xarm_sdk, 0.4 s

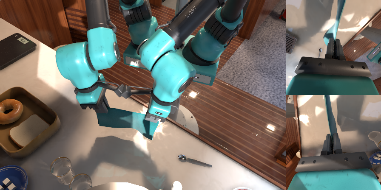R 649 -87 132, -4 23 -97, 99 16 0, 7. L 627 70 133, 4 -25 -97, -99 -17 0, 5. Camera 1033 180 714, -62 -21 -76, -34 94 1
right.set_servo_cartesian([648.7, -86.6, 132.4, -179.8, -13.6, 99.4])
right.set_gripper_position(60)
left.set_servo_cartesian([626.6, 69.9, 133.1, -180.0, -14.4, -80.4])
left.set_gripper_position(43)

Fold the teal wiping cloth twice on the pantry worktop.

right.set_servo_cartesian([649.0, -87.6, 132.2, -179.8, -13.6, 99.4])
right.set_gripper_position(66)
left.set_servo_cartesian([626.6, 70.0, 133.1, -180.0, -14.3, -80.5])
left.set_gripper_position(28)
